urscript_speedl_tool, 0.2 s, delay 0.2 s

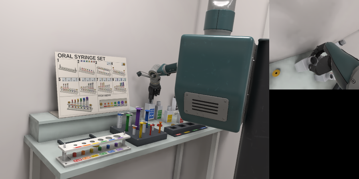R 133 275 1452, -1 100 0, 14 0 99, 25, tips 15 27 124, 24 67 125, 6 67 125, -10 41 57, -22 42 51. Base. Camera 411, 1 15 99, 100 -10 0

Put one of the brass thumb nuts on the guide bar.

speedl(in_tool([-0.001, 0.001, 0.019, 0.00, 0.00, 0.00]), a=5)
rq_move(227)
set_thumb([0.000, 0.000, 0.000])
set_index([0.000, 0.000, 0.000])
set_middle([0.000, 0.000, 0.000])
set_ring([0.000, 0.000, 0.000])
set_little([0.000, 0.000, 0.000])
set_base([0.000, 0.000, 0.00])
